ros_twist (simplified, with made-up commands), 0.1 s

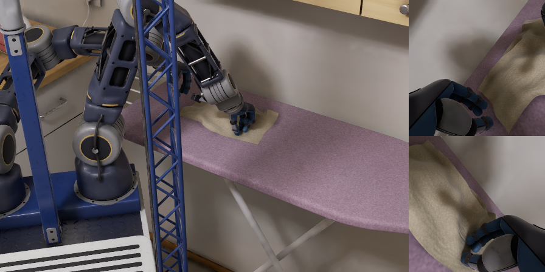R 318 -511 892, 1 -1 -100, 66 -75 1, 11, tips 12 28 104, 20 52 106, 5 51 105, -8 34 55. L 452 -371 955, 0 0 -100, -69 72 0, 11, tips 13 -28 105, 20 -51 106, 5 -51 106, -8 -33 56. Camera -1206 -165 1906, 82 -13 -55, -18 -98 -3

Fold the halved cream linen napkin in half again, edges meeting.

right_twist: {linear: {x: -0.007, y: -0.001, z: 0.036}, angular: {x: 0.00, y: 0.00, z: 0.00}}
right_gripper: {position: 0.008}
right_thumb: {thumb_x: 0.000, thumb_y: 0.000, thumb_z: 0.000}
right_index: {index_x: 0.000, index_y: 0.000, index_z: 0.000}
right_middle: {middle_x: 0.000, middle_y: 0.000, middle_z: 0.000}
right_ring: {ring_x: 0.000, ring_y: 0.000, ring_z: 0.000}
left_twist: {linear: {x: 0.013, y: -0.015, z: -0.001}, angular: {x: 0.00, y: 0.00, z: 0.00}}
left_gripper: {position: 0.011}
left_thumb: {thumb_x: 0.000, thumb_y: 0.000, thumb_z: 0.000}
left_index: {index_x: 0.000, index_y: 0.000, index_z: 0.000}
left_middle: {middle_x: 0.000, middle_y: 0.000, middle_z: 0.000}
left_ring: {ring_x: 0.000, ring_y: 0.000, ring_z: 0.000}
